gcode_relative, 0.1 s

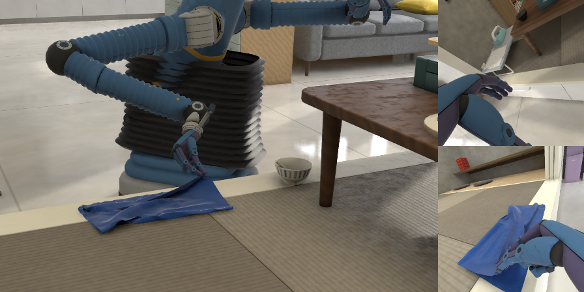R 360 -833 60, 67 -48 -57, -61 -79 -5, 0, tips 16 32 144, 15 47 144, 6 36 71, -9 35 59. L 703 -28 426, 0 0 -100, -100 0 0, 116, tips 15 27 139, 23 -111 142, 6 -111 142, -10 -112 137. Camera 993 -2519 749, -31 90 -32, 94 33 2

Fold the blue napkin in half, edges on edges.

T1 G91 G1 X-3.6 Y4.3 Z-5.6 A-0.7 B-0.9 C0.3 S0.0
T2 G91 G1 X-0.1 Y0.1 Z0.0
